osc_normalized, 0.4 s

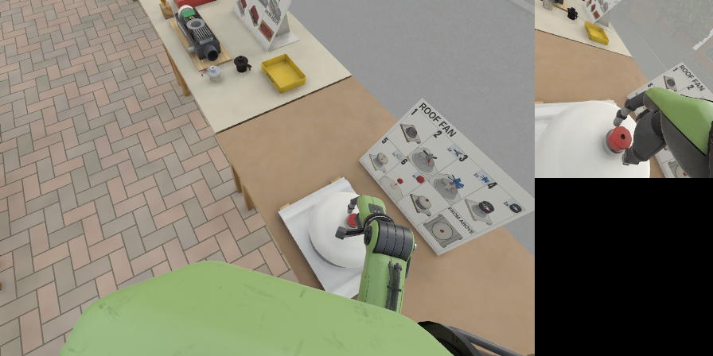R 388 -158 198, 0 0 -100, 100 -1 0, 16, tips -3 27 125, 32 70 125, 6 45 67, -10 42 60. Base. Camera 111 16 878, 44 12 -89, 26 -96 0

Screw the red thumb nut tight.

[0.000, 0.000, 0.000, 0.000, 0.000, 0.000, 1.00, 0.083, 0.066, 0.001, -0.057, -0.078, -0.019, 0.000, 0.000, 0.006, 0.000, 0.000, 0.000, 0.000, 0.000, 0.000]
